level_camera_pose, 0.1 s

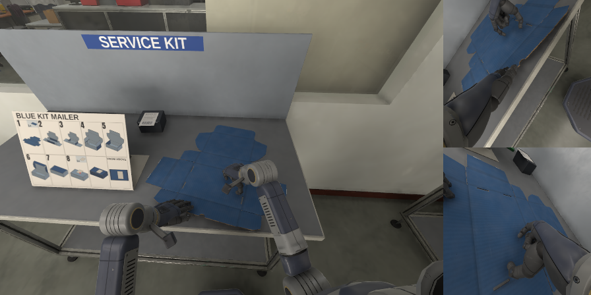R 41 612 399, 0 100 2, -52 -2 85, 41, tips 14 9 119, 15 87 121, 6 44 74, -10 41 66, -22 39 60. L -164 605 218, -9 98 -17, -47 -19 -86, 31, tips 55 -104 74, 26 -144 97, 5 -155 100, -17 -145 97, -40 -124 85. Base. Camera 1475, 0 70 71, 100 0 0
R510653350500600502448498585041t500500500i500500500m500500500r500500500l500500500 L459651305491598483453481414031t500500500i500500500m500500500r500500500l500500500 B500500500

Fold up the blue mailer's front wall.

R511656349500600500447500585039t498501500i502496501m500500501 L459652305491598481453479414029m499503503r500501500l500499499
